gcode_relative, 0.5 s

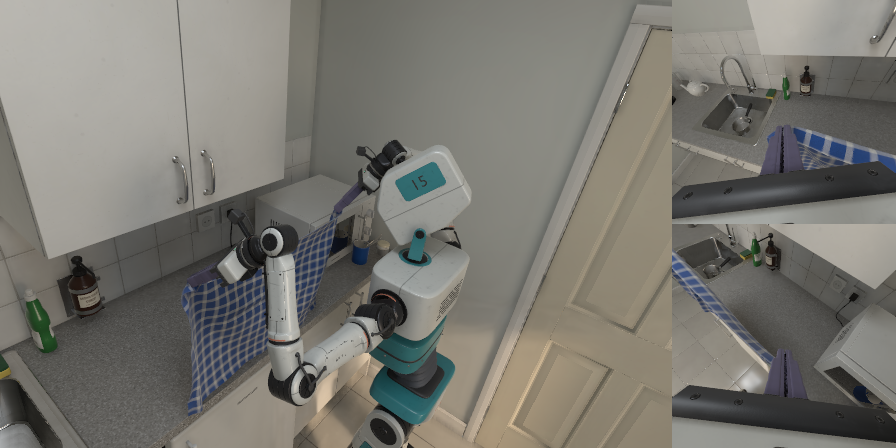R 363 12 460, 49 34 -81, 57 -82 0, 2. L 361 568 457, 73 29 -61, 37 -93 0, 2. Camera -302 992 1031, 50 -73 -47, -79 -60 10

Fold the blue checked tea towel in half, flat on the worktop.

T1 G91 G1 X14.5 Y0.4 Z-117.2 A0.9 B-1.1 C-1.2 S3.3
T2 G91 G1 X13.6 Y-0.2 Z-118.1 A0.5 B-0.9 C2.2 S1.5
